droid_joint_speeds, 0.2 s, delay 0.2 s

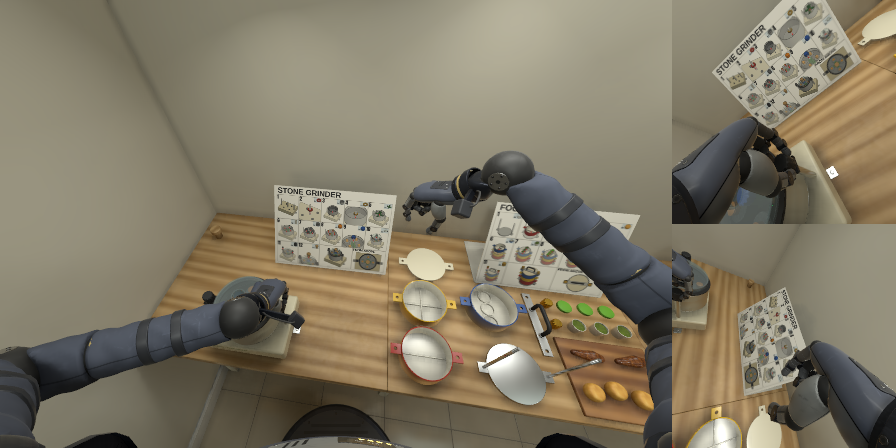R joints 47 51 -42 109 70 -71 -2, 530 -200 377, 0 0 -100, 70 71 0, 27, tips 14 18 124, 15 75 126, 6 44 74, -10 40 66, -22 39 60. L joints 30 49 -75 122 6 -68 72, 406 148 177, 1 0 -100, -99 14 -1, 8, tips 14 -31 124, 20 -64 125, 7 -45 70, -10 -42 62, -22 -40 56. Torso joints 921. Base. Head 0 49. Camera 128 -1 830, 66 0 -75, 0 -100 0

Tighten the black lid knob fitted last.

[0.00, 0.00, 0.00, -0.01, 0.00, 0.00, -0.01, 0.72, 0.000, 0.000, 0.000, 0.000, 0.000, 0.000, 0.000, 0.000, 0.000, 0.000, 0.000, 0.000, 0.000, 0.000, 0.000, 0.00, -0.01, 0.00, -0.01, 0.01, 0.00, 0.00, 1.00, -0.003, -0.005, 0.003, 0.005, 0.006, 0.002, 0.000, 0.000, 0.000, 0.000, 0.000, 0.000, 0.000, 0.000, 0.000, 0.000, 0.000, 0.000, 0.00, 0.00, 0.00]
